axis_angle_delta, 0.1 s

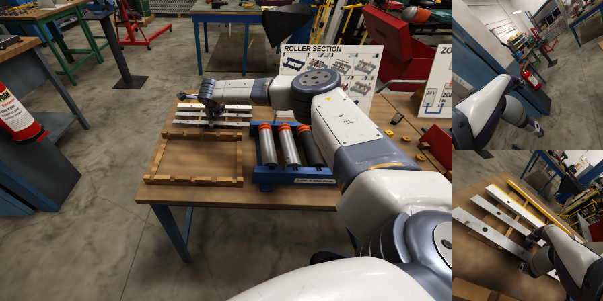R 741 -286 27, 0 0 -100, 86 -52 0, 40, tips 15 19 124, 24 74 125, 6 74 125, -10 41 66, -21 39 60. L 441 395 374, 42 0 -91, -91 0 -42, 96, tips 15 12 123, 21 -106 124, 4 -106 125, -13 -107 122, -28 -104 102. Base. Camera 122 -37 544, 61 -31 -72, -45 -89 0

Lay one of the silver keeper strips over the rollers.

right position: -0.1 0.0 -0.3; gripper: 4.0; thumb: 0.0 0.0 0.0; index: 0.0 0.0 0.0; middle: 0.0 0.0 0.0; ring: 0.0 0.0 0.0; little: 0.0 0.0 0.0
left position: 0.0 0.0 0.0
